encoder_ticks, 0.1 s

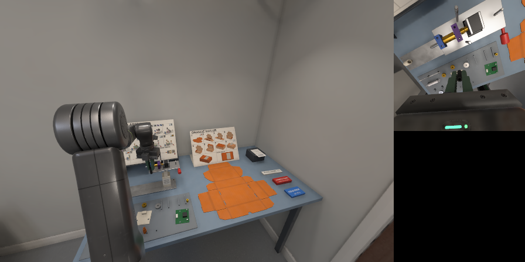R joints 19 31 76 0 74 25, 516 -229 232, 0 0 -100, -70 -71 0, 11. Torso joints 416. Camera -97 -59 707, 71 -58 -40, -63 -78 0
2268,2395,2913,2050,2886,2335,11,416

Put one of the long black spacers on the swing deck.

2293,2445,2789,2048,2959,2219,0,416
